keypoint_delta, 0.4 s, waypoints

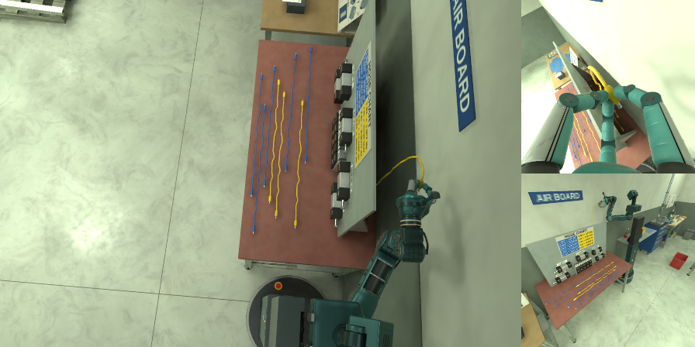R 548 1284 372, 43 48 76, 42 64 -64, 7, tips 0 -8 149, 16 9 152, -8 4 148. Base. Camera 2122, 3 95 30, 100 -3 0

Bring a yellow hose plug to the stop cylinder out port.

R434475502500503498481501510t501509495i475486484m511500495 B500500500
